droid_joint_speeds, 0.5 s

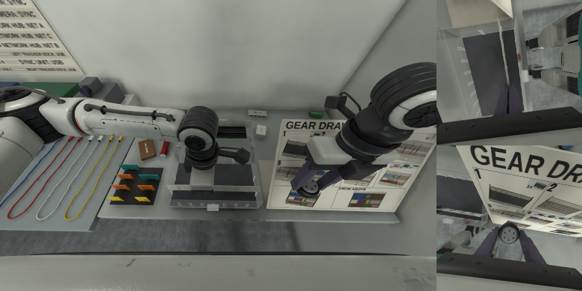R joints 91 66 -82 139 97 -95 74, 299 -234 156, 0 0 -100, 0 -100 0, 56. L joints 83 21 -92 118 82 -89 6, 323 33 77, 0 0 -100, -100 2 0, 2. Torso joints 395. Base. Head 0 52. Camera 145 0 517, 62 0 -79, 0 -100 0

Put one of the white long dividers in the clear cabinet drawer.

[0.00, 0.00, 0.00, 0.00, 0.00, 0.00, 0.00, 0.62, -0.02, 0.00, -0.02, -0.01, -0.03, 0.01, 0.00, 1.00, -0.001, 0.000, 0.000, 0.000, 0.00, 0.00]
